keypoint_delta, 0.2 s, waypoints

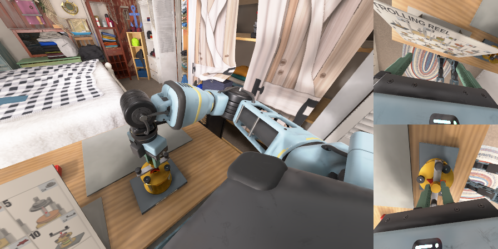R -113 360 248, -1 100 1, 83 1 -56, 25. L -426 167 -31, 0 100 0, 75 0 67, 110. Base. Head -42 39. Camera 505, 0 63 78, 100 0 0

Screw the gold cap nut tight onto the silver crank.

R501500500484500500514500496 L500500500 B500500500
